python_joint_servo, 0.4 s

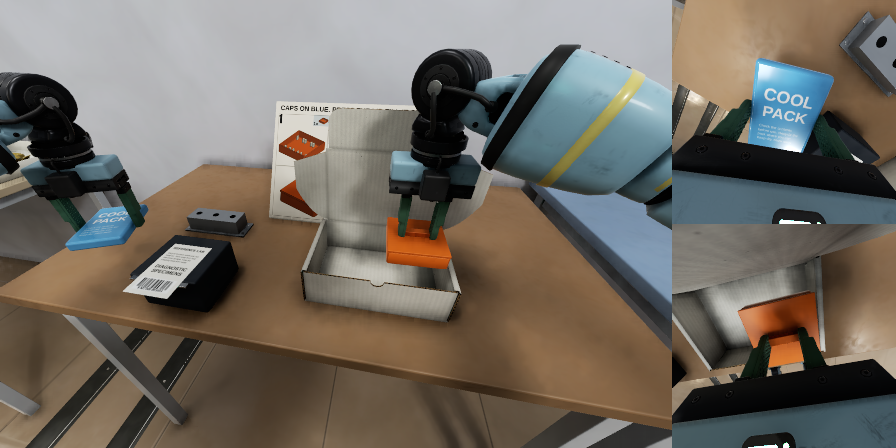R joints 138 13 -83 69 -82 103 -122, 594 -59 933, 0 0 -100, 1 -100 0, 39. L joints 145 64 -96 76 -85 103 -144, 553 503 907, 0 0 -100, 40 -92 0, 84. Torso joints 257. Base. Head 10 35. Camera 246 15 1174, 81 14 -57, 17 -98 0
right.servo_j([2.417, 0.224, -1.452, 1.211, -1.428, 1.799, -2.138])
right.gripper.move(0.039)
left.servo_j([2.528, 1.116, -1.675, 1.330, -1.476, 1.790, -2.517])
left.gripper.move(0.084)
torso.move(0.257)
base.move(0.000, 0.000, 0.000)
head.move(0.175, 0.609)

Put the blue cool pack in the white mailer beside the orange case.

right.servo_j([2.353, 0.226, -1.490, 1.195, -1.472, 1.732, -2.169])
right.gripper.move(0.029)
left.servo_j([2.524, 1.118, -1.676, 1.333, -1.477, 1.786, -2.515])
left.gripper.move(0.074)
torso.move(0.259)
head.move(0.174, 0.610)
